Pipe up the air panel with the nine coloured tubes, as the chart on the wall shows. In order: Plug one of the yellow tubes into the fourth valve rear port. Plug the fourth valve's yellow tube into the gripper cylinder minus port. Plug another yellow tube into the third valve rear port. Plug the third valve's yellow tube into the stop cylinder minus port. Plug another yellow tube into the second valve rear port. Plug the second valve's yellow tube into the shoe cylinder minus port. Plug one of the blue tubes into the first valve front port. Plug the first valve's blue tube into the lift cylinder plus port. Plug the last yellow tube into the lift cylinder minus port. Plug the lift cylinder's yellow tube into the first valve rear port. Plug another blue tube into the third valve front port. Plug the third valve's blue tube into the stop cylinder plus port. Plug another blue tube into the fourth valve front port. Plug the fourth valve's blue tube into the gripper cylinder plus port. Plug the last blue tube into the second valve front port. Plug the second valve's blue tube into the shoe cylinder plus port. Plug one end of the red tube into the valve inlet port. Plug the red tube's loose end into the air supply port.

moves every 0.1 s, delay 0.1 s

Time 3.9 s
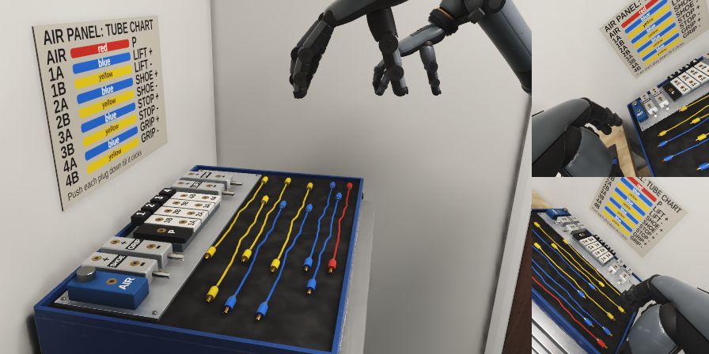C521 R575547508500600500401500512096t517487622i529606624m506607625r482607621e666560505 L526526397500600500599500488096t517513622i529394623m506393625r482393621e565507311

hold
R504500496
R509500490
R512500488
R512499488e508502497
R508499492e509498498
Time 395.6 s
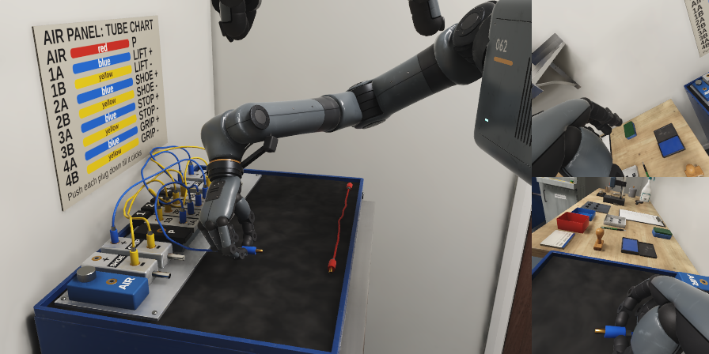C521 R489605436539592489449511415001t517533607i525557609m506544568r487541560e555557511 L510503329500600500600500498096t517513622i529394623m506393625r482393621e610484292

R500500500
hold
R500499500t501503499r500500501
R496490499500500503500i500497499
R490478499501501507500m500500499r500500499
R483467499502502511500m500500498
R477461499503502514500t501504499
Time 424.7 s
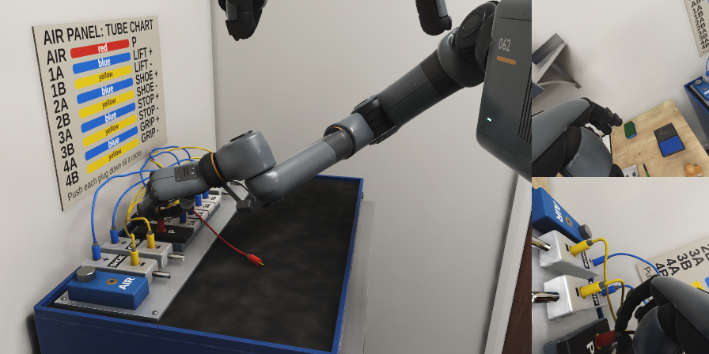C521 R447598460454580538412467464000t514537606i524552607m506545564r486543557e559564507 L511503329499600500600501498096t517513622i529394623m506393625r482393621e610484292

R500504503
R500500503
R500498503
R500496503
R500496502t505512495i499489494
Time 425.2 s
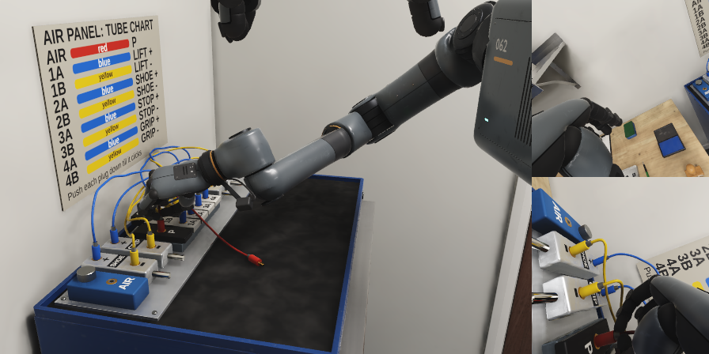C521 R448598460456581539412469464000t514537607i524551608m506545564r486543557e559564507 L509503329500600500600500498096t517513622i529394623m506393625r482393621e610484292

hold
hold
Rt505512494i499488492
hold
R500500501t504508496i499494495m500499502r500499502
Rt503499499i500504498m500500506r500498506
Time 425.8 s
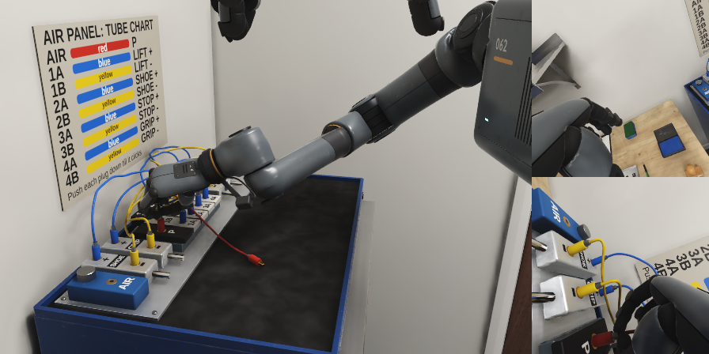C521 R447597460456581539412469464000t514537607i524550609m506545564r486543557e559564508 L509503329500600500600500498096t517513622i529394623m506393625r482393621e610484292

R503498498t503494501i501511500m500498508r500499507
R506495494t503492501i501512500m500500509r500500507
R508490489498499498500t502493501i501510501r500499505
R509485488496499496500t500497500i500504501m500500504r500499503
R513477486494499494500i500500501m500500501
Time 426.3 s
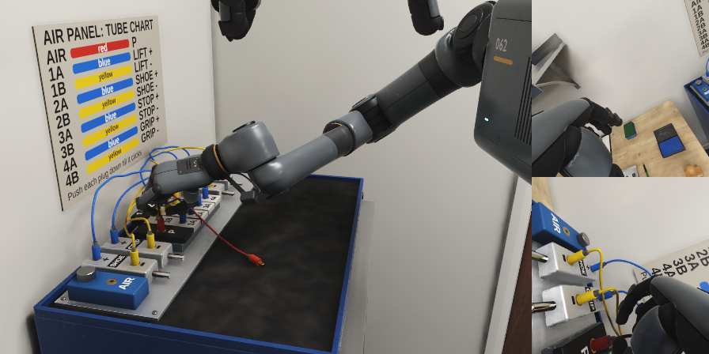C521 R450594457457582537411470465007t518530608i525563609m506544574r487541566e559564508 L510503329500600500600500498096t517513622i529394623m506393625r482393621e610484292

R518474484491498491500i500499500e496490506
R526482488487497487500e502490512
R533493494484497484500
R538502498483496482500
R540506500482495481500
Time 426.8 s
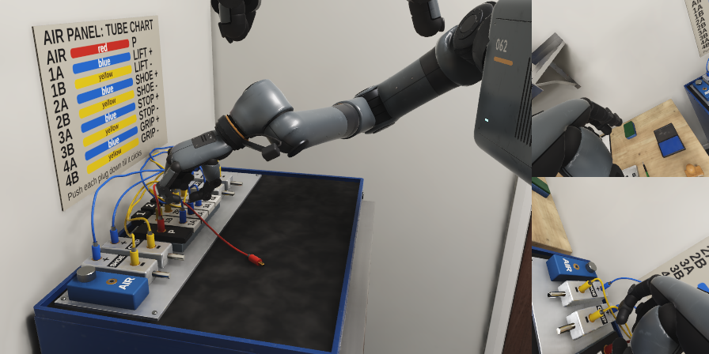C521 R464586449476596515408482466007t517530608i525562609m506544575r487540567e560560513 L510503329500600500600500498096t517513622i529394623m506393625r482393621e610484292

R541509501482496481500
R541510501482496481500
R537513500483496481500
R530517500485497483500
R518526501488498486500
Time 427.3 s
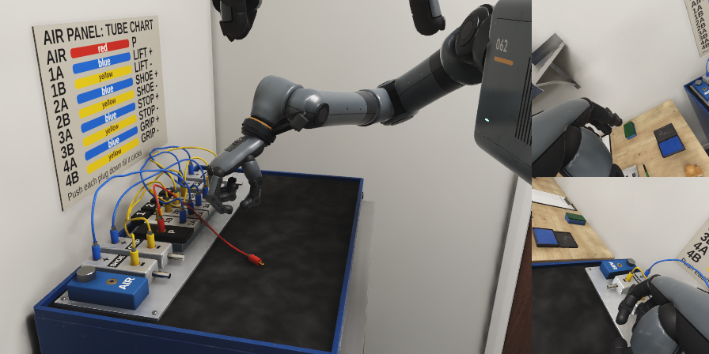C521 R487592448510598481408502462007t517530608i525562609m506544575r487540567e574558522 L510503329500600500600500498096t517513622i529394623m506393625r482393621e610484292

R507533501491498490500
R502531501494498493500
R500525500496499495500
R499514500
hold
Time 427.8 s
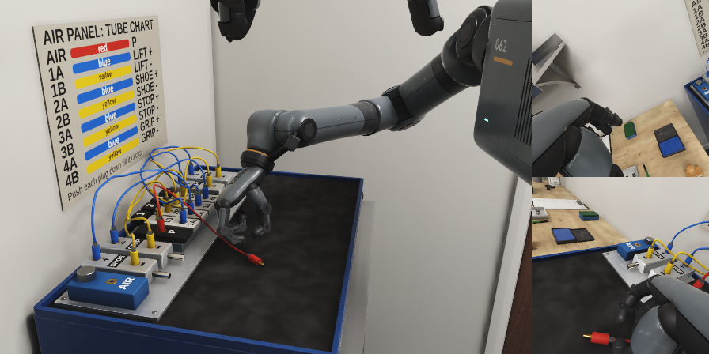C521 R491607448525592469410510458007t517530608i525562609m506544575r487540567e577561521 L509503329500600500600500498096t517513622i529394623m506393625r482393621e610484292

hold
hold
R502505496
R504509492500499500500
R504510491
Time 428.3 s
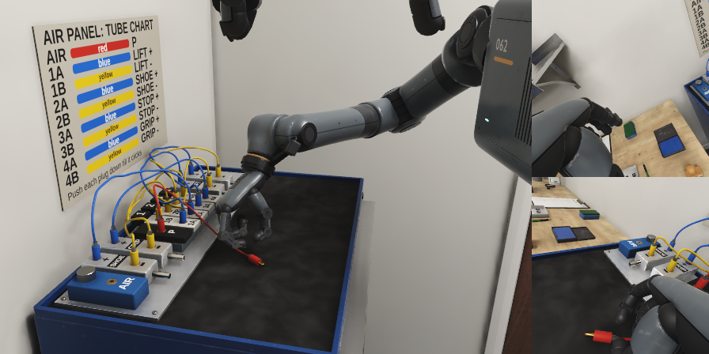C521 R491609446525592469410510458007t517530608i525562609m506544575r487540567e577562521 L510503329500600500600500498096t517513622i529394623m506393625r482393621e610484292

R503509493500499500500
R502509495
R501508498
R500507500
R500506500
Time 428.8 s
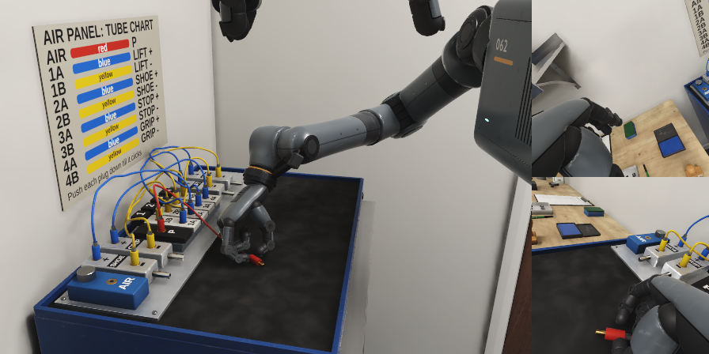C521 R493613444525592469410511457007t517530608i525562609m506544575r487540567e577564519 L510503329500600500600500498096t517513622i529394623m506393625r482393621e610484292

R500504500
hold
hold
hold
Ri500499500
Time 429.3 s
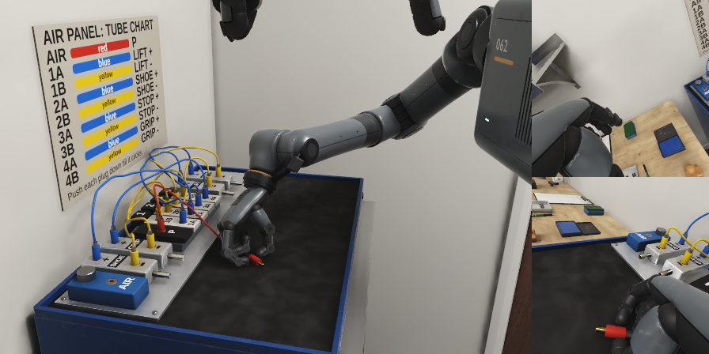C521 R492615444525592469410510457007t517530607i525562609m506544575r487540567e578565518 L510503329500600500600500498096t517513622i529394623m506393625r482393621e610484292

R500501500t500504500i500495500
hold
Ri500495500
Rt500500501
Rt500500499i500498499
Rt500503499i499496498m500500497r500500497
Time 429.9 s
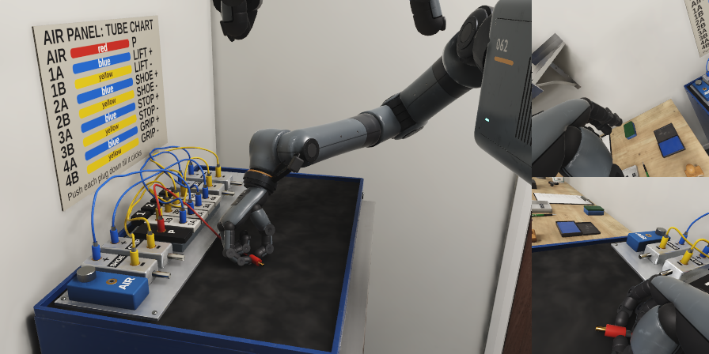C521 R493615444525592469410510457002t517533607i525558609m506544575r487540567e578565518 L510503329500600500600500498096t517513622i529394623m506393625r482393621e610484292

hold
R500498500m500500497r500500497
R500495500i500496498m500500497r500500497
R500492500i500497499m500500497r500500497
R500491501t501502499m500500497
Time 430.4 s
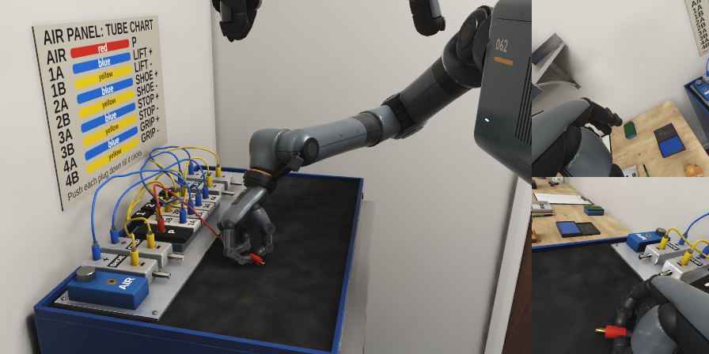C521 R493614444525592469410511457001t517533607i525556609m506544571r487540563e577564518 L510503329500600500600500498096t517513622i529394623m506393625r482393621e610484292

R500488501r500501498
R500484500r500501499
R500484500r500501500
R500487500
R500493500
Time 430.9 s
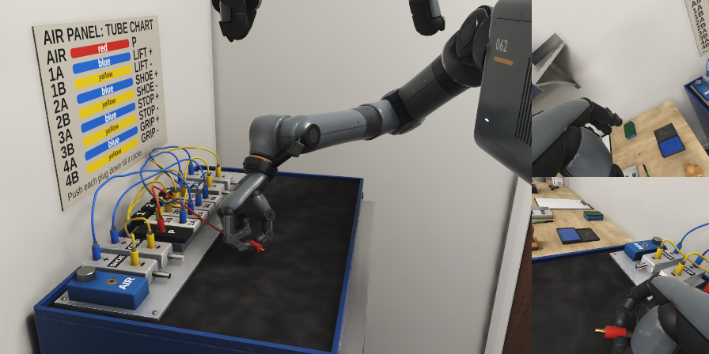C521 R492608444525592469410510457001t517532607i525556609m506544568r487541560e577562520 L510503329500600500600500498096t517513622i529394623m506393625r482393621e610484292

hold
hold
R495489497503500502500t501504499
R490476493506500505500m500500499r500500499
R485466489508500508500i500496498
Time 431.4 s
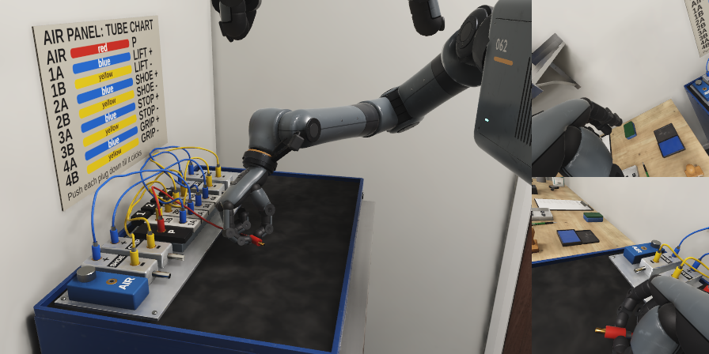C521 R492603443524593471410510457001t517533607i525556609m506544568r487541561e575561520 L510503329500600500600500498096t517513622i529394623m506393625r482393621e610484292

R480462485510501511500m500500498
R473467480514501514500r500501499
R467476475517501517500
R464484473518501518500t501504498
R463488472518501519500t501505498i500495498m500500499r500500499
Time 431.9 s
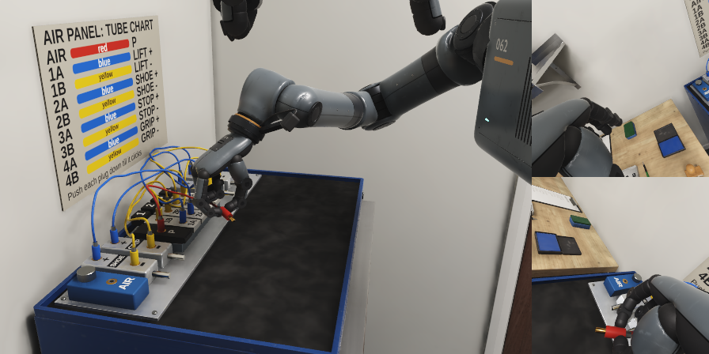C521 R478586435502600493408499460001t517533608i525556609m506544566r487542559e559558513 L510503329500600500600500498096t517513622i529394623m506393625r482393621e610484292

R462489472518501519500t501506497i500495497m500501498r500500498
R462490472518501519500i499494497
R462491472519502519500t501507497m500501498
R462493472519502519500t502508497i500493496r500501499
R464497475517501518500
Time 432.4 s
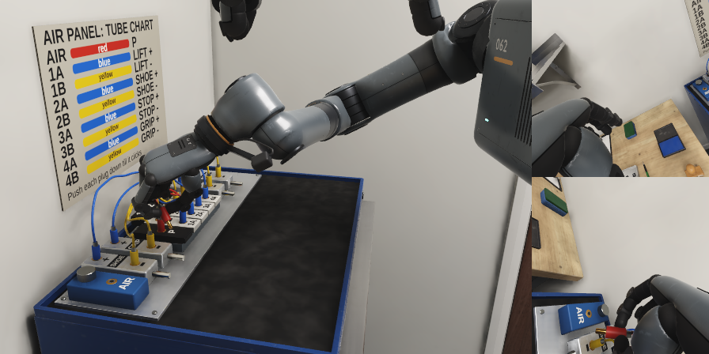C521 R457580423472593525410484459000t517533607i525556609m506545564r487542557e540555492 L510503329500600500600500498096t517513622i529394623m506393625r482393621e610484292

R468503480515500516500
R478514489512500513500e493496478
R487526498509500509500
R493532504506500506500
R496533506505500505500
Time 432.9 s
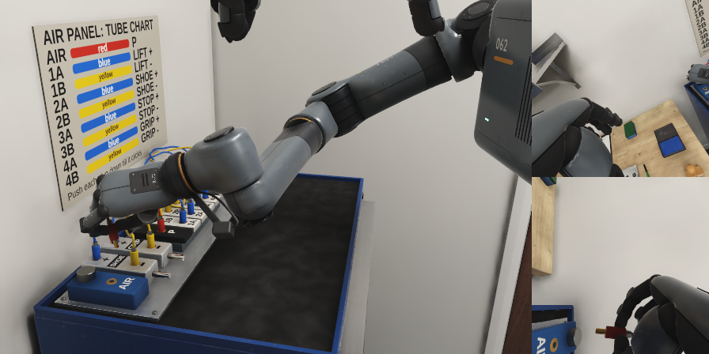C521 R440580414449570550416472454000t516534607i525556609m506545564r486543557e533552476 L509503329500600500600500498096t517513622i529394623m506393625r482393621e610484292

R497529505504500505500t502505498i500495497
R497523504503500504500t502503499i500496498
R498514502m500499501r500499501
Rt501504499
Rm500499502
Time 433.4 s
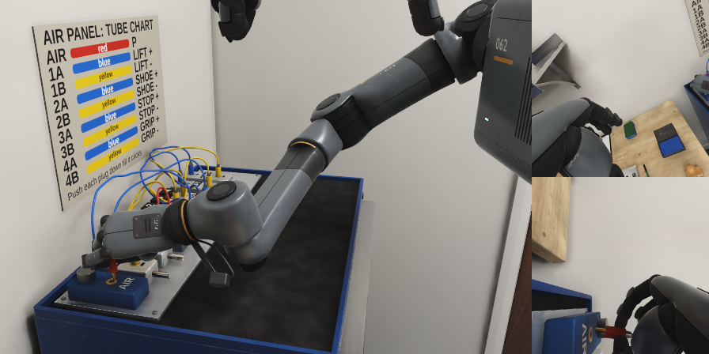C521 R437595417444561556418469452001t517533608i525556609m506545564r486543557e535557473 L510503329500600500600500498096t517513622i529394623m506393625r482393621e610484292

hold
R500500501t501505498r500500501
R498502503501500501500
R497503506501500502500m500501499r500500499
R497503505
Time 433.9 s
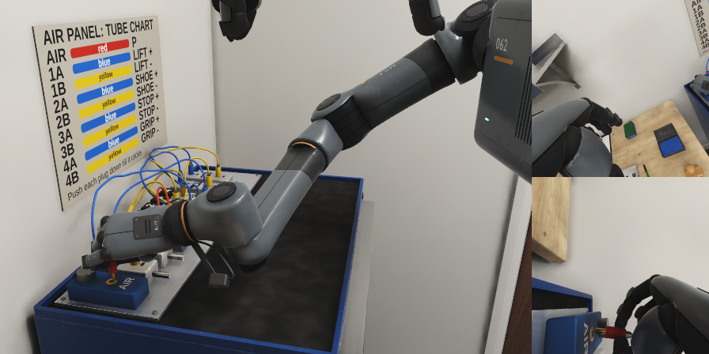C521 R437596417443560556419468451000t517533608i525556609m506544566r487542558e535557473 L510503329500600500600500498096t517513622i529394623m506393625r482393621e610484292

R498503503
R498502501m500500499
R498501501
R498501502
R498501502
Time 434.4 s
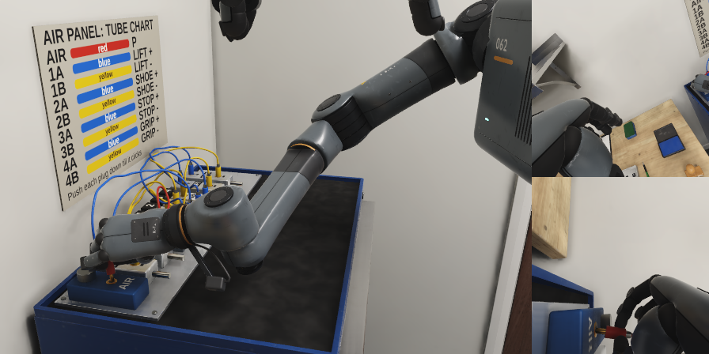C521 R435597419442560556419468451001t517533608i525556609m506545564r487542557e536557474 L510503329500600500600500498096t517513622i529394623m506393625r482393621e610484292

R498501502
R498501502
R499502501
hold
R501501498
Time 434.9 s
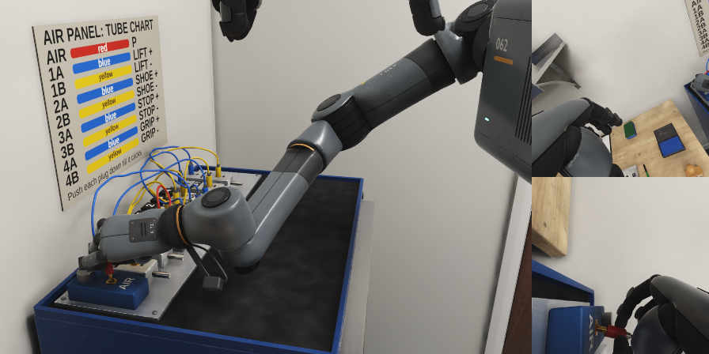C521 R434598420443560556419468451001t517533608i525556609m506545564r487542557e536557474 L510503329500600500600500498096t517513622i529394623m506393625r482393621e610484292

R503500496
R504500494
R504501494t502506497i499495497r500501500
R504502494t503507497i500494497e498499497
R504503494t503508497i500493496
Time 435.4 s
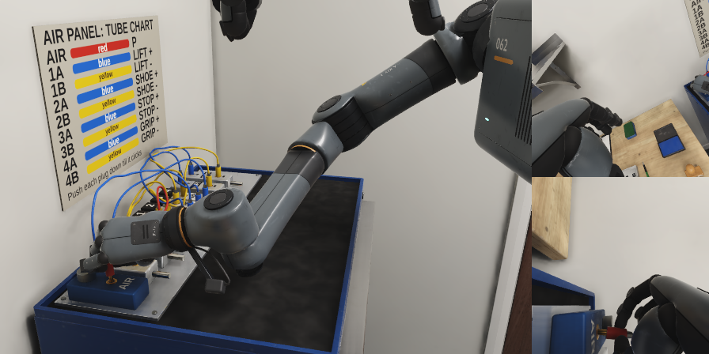C521 R435598418443559556419467451000t516533607i525556609m506545564r486542557e536557473 L510503329500600500600500498096t517513622i529394623m506393625r482393621e610484292

R502504496500500500500t503509496i499491495
R501506498t503510496
R500506499t504511495i499490494
hold
hold
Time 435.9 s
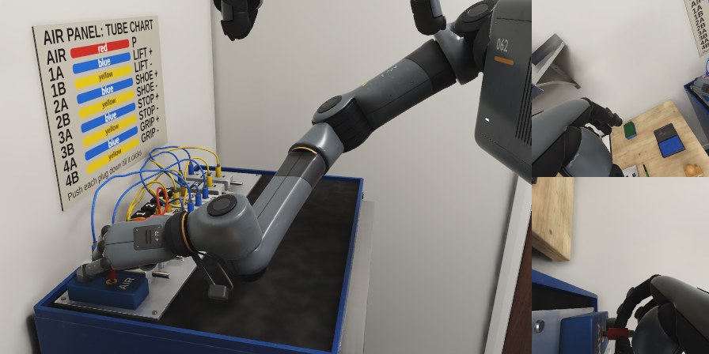C521 R436599417442559556419467452000t515534607i525556609m506545564r486543557e536557472 L510503329500600500600500498096t517513622i529394623m506393625r482393621e610484292

R500501500t504508497i500492496
R500500501t501503499i500497499
R500499501t500499500i500501500
Rt500498500
R500498501497500498500t500498500i500502500
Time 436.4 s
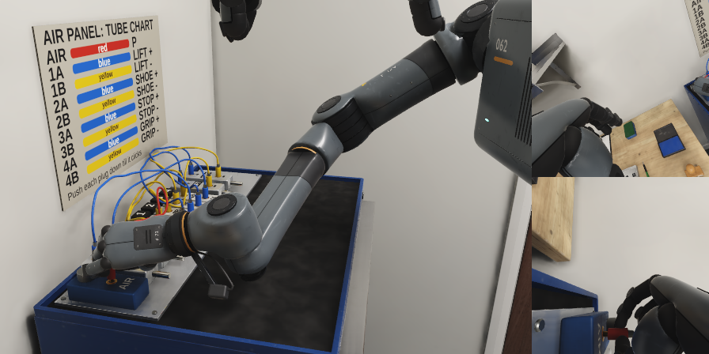C521 R436599417442559556419467451000t515534607i525556609m506545564r486543557e536557472 L510503329500600500600500498096t517513622i529394623m506393625r482393621e610484292

R499496501494500496500t500497500i500503500
R499493501491499495500t500497500i500503500
R499491502489498494500
R499491502488498493500t500499500i500503500m500499503r500499502
R499492502489499493500t501501500m500500506r500498506
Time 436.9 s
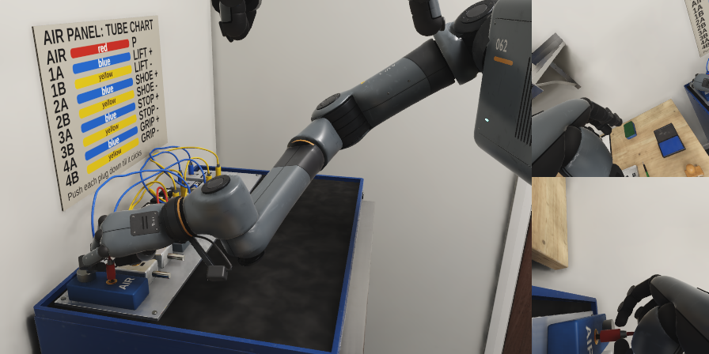C521 R436596417447570547417467454006t515530607i525560609m506545564r486543557e536557476 L510503329500600500600500498096t517513622i529394623m506393625r482393621e610484292

R499493501492499495500t502501500m500500506r500497507
R499495501495499497500m500500506r500498507
R500498499497499498500m500500505
R500499500m500499504r500500503
hold
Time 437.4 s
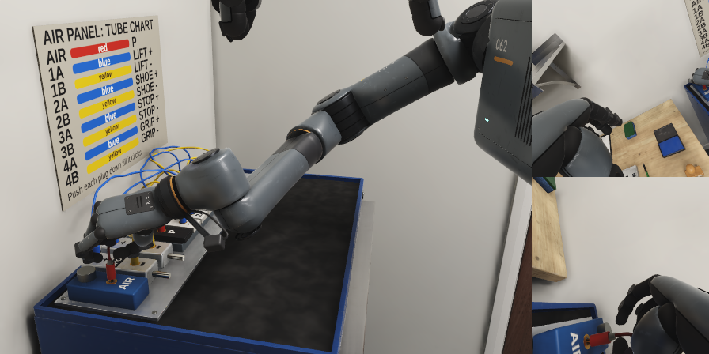C521 R436594417452580535415468457006t517530607i525562609m506544572r487540565e536556480 L510503329500600500600500498096t517513622i529394623m506393625r482393621e610484292

hold
R499502501500501500500t501502500i500496499m500500501
R498504501t500505500i499494499
hold
R500503500i500495500
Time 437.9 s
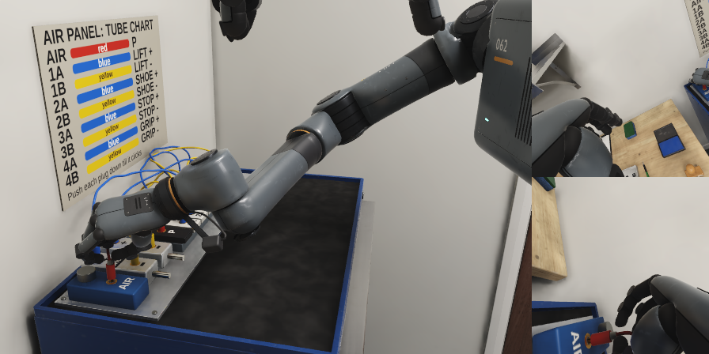C521 R435595417453580536415468458001t517533607i525558609m506544575r487540567e536556480 L510503329500600500600500498096t517513622i529394623m506393625r482393621e610484292

Rt500502500i499495500
R500502500t500502500
Rt500503500i499495500
R500502500t501502499i500497499
Rt502507497i500493496m500500497r500500498
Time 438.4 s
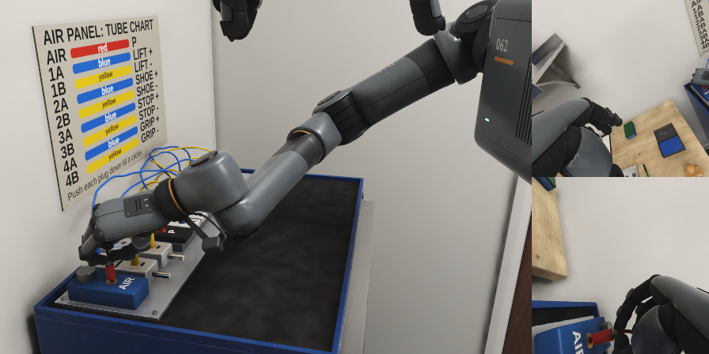C521 R436595417452580536415468458000t517536608i524553609m506544575r487540567e536556479 L510503329500600500600500498096t517513622i529394623m506393625r482393621e610484292

R500503500t502512494i499489492r500500497
R500505500t502513493i499488492m500500497
R500508500t502509496i499491495m500500497r500500497
R500511500t502509496i499491495m500500497r500500497
R500513502t503509496m500500497e501501500
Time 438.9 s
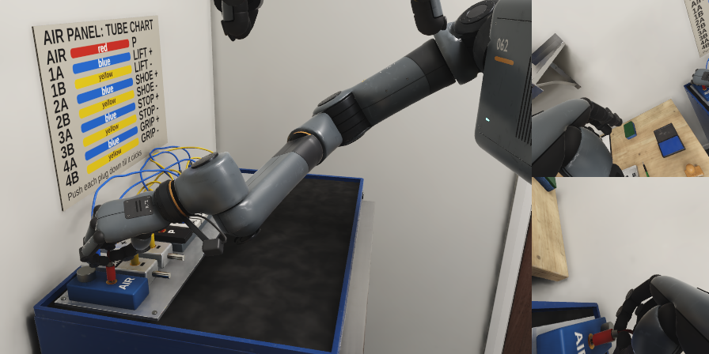C521 R436596417452580535415468458000t516538606i524552608m506544571r487540563e536557479 L510503329500600500600500498096t517513622i529394623m506393625r482393621e610484292

R500515503t503510496i499490494m500500497r500500497e501501500
R499517503
R499519503i499489494m500500497r500500497
R499518503
hold
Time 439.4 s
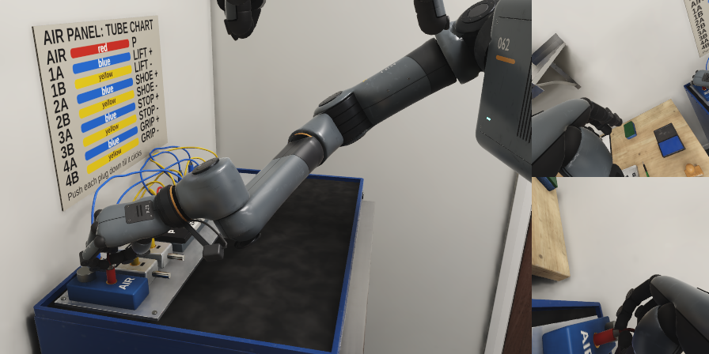C521 R435597417451580535416467458000t515540605i524552607m506544566r487540559e536557479 L510503329499600500600501498096t517513622i529394623m506393625r482393621e610484292

Rm500501498r500501499
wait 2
Rm500500499r500501499
hold
R501514502
R501510502
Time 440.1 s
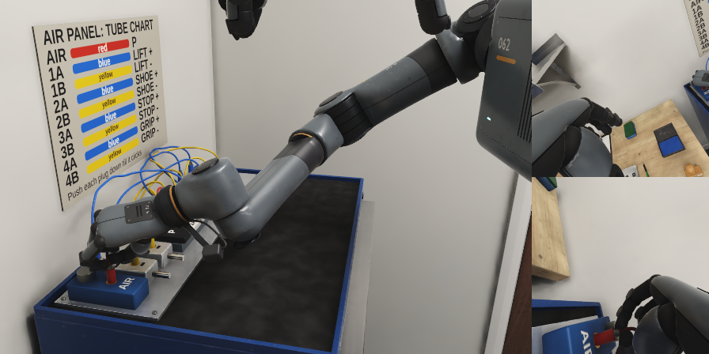C521 R435598417451580535416467458000t514541604i524552606m506545564r487542557e536557479 L511503329499600500600501498096t517513622i529394623m506393625r482393621e610484292

R500506502
R500502501
R500499501
R501497501
Rt504509496r500501500
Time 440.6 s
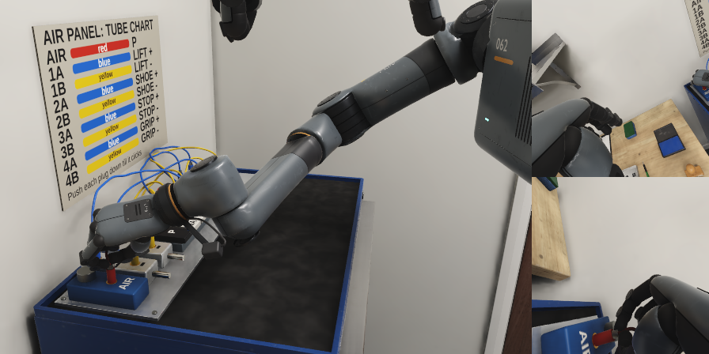C521 R435597417453581535415468458000t515540606i524551608m506545564r487542557e536557479 L510503329500600500600500498096t517513622i529394623m506393625r482393621e610484292

Ri499489494
hold
Rt504510495
Ri499489493
Rt504505498i500495496m500500502r500499501
R501501500t503493501i501509500m500500506r500499505
R503500498t502484500i502518500m500499510r500498509
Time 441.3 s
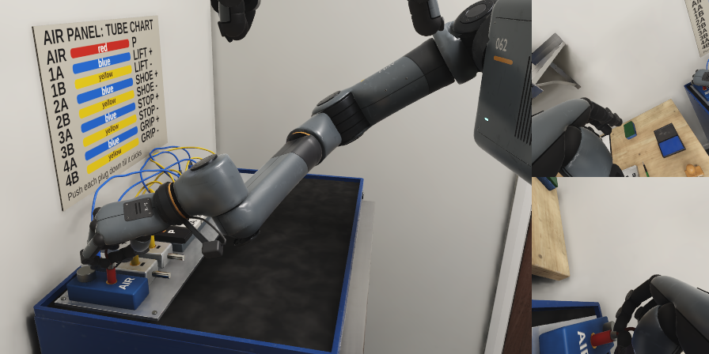C521 R435597417452580536415468458000t515540606i524550608m506545564r486543557e536556479 L509503329500600500600500498096t517513622i529394623m506393625r482393621e610484292

R506497495t501479502i502523501m500498508
R507493492t501483500i502518500m500500505r500499505
R507490491t500490500i501509500m500500503
R510483489t500497500r500500501
R514475487m500500501r500500501e496494500
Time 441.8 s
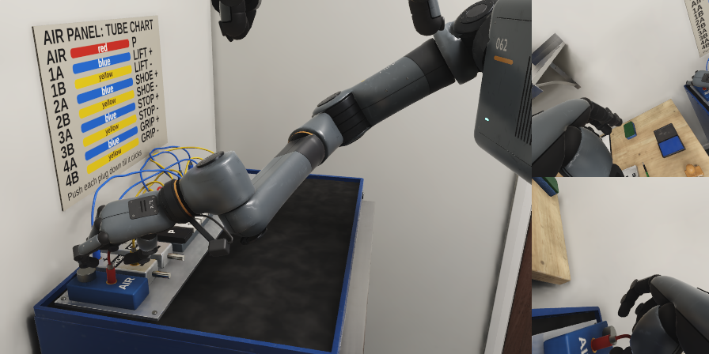C521 R438594414452581535415468458024t517519607i526574608m506544574r487540566e536557479 L510503329500600500600500498096t517513622i529394623m506393625r482393621e610484292

R521468488498500498500e496493505
R529464491496499495500e498494509
R534464496494499493500e501496513
R537464500493499492500
R539465502493498490500
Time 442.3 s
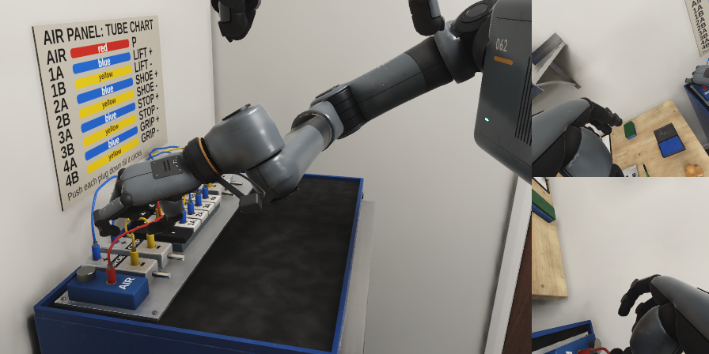C521 R449579408456584531414470458024t517519608i526574608m506544575r487540567e535554483 L510503329500600500600500498096t517513622i529394623m506393625r482393621e610484292

R538465502492498490500
R535469502493498491500
R531473502494498492500
R523479502496499494500
R516486501497500495500
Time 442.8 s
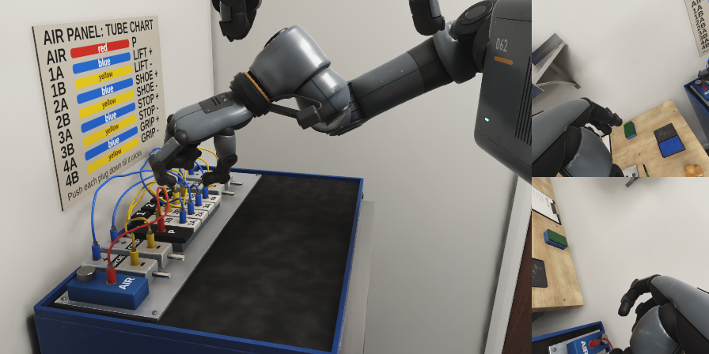C521 R472560407470594515412479459024t517519608i526574608m506544575r487540567e538554488 L510503329500600500600500498096t517513622i529394623m506393625r482393621e610484292

R509492500e499498502
hold
hold
hold
hold
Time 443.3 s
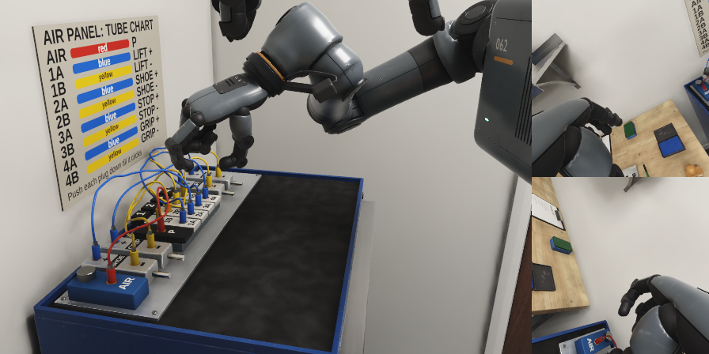C521 R477556407474596512411481459024t517519608i526574608m506544575r487540567e537553489 L510503329500600500600500498096t517513622i529394623m506393625r482393621e610484292

hold
hold
hold
hold
hold
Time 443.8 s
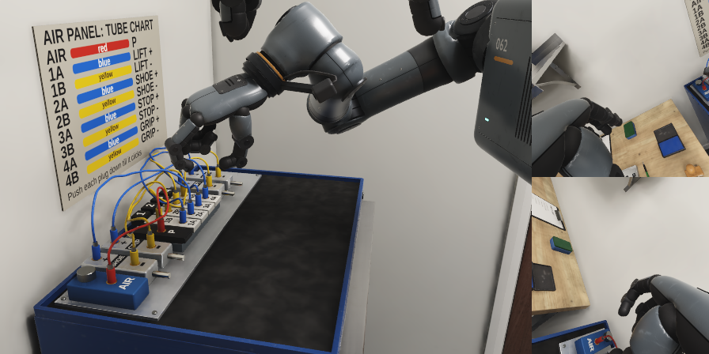C521 R477556407474596513411481459024t517519608i526574608m506544575r487540567e537553489 L510503329500600500600500498096t517513622i529394623m506393625r482393621e610484292

hold
hold
hold
hold
hold
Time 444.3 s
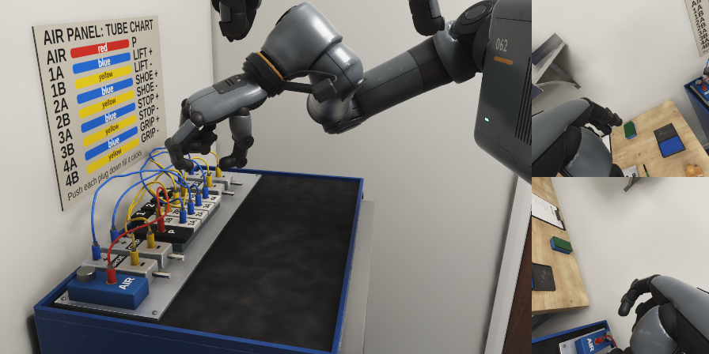C521 R477556407474596513411481459024t517519608i526574608m506544575r487540567e537553489 L510503329500600500600500498096t517513622i529394623m506393625r482393621e610484292

done
